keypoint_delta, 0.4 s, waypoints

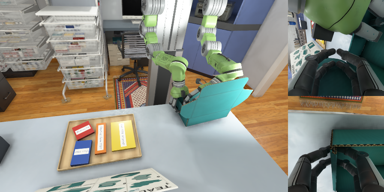R 235 584 574, 20 96 -21, 96 -14 26, 3, tips 18 -14 143, 18 5 140, -18 4 139, -18 -15 144. L 242 492 499, -70 65 -30, 60 76 25, 1, tips 18 8 147, 18 -8 147, -18 -8 147, -18 8 147. Base. Camera 1500, 3 65 76, 100 -5 0

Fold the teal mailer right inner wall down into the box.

R506502502494500498486503496t500519490i500481490m500478486r500530483 L495523503498496499503503502t500479489i500529483m500530483r500470483 B500500500
